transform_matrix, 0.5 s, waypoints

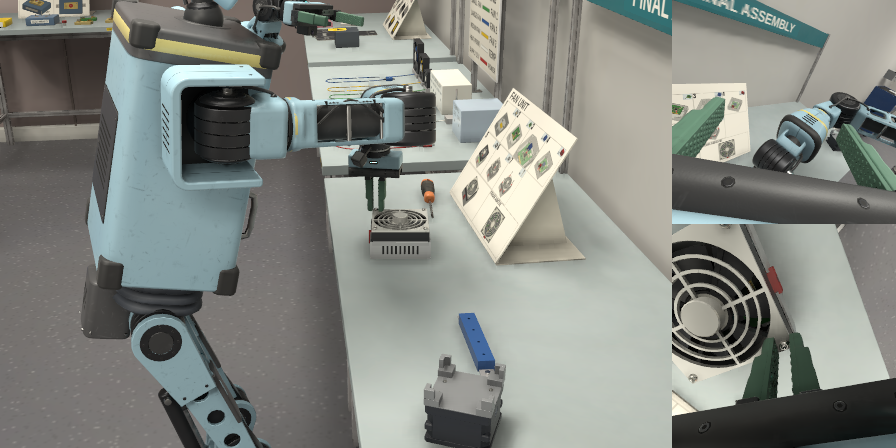R 413 85 78, 0 0 -100, -84 54 0, 13. L 386 216 460, 49 -87 -7, -86 -49 14, 110. Base. Camera -220 -1513 756, 29 87 -39, 94 -33 -2
right matrix: -0.535 -0.845 0.003 0.413 -0.845 0.535 0.000 0.085 -0.001 -0.003 -1.000 0.078; gripper: 0.013
left matrix: 0.153 -0.858 0.490 0.386 0.007 -0.495 -0.869 0.216 0.988 0.137 -0.070 0.460; gripper: 0.110
base: 0.000 0.000 0.000

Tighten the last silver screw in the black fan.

right matrix: -0.695 -0.719 0.003 0.412 -0.719 0.695 0.000 0.086 -0.002 -0.003 -1.000 0.078; gripper: 0.000
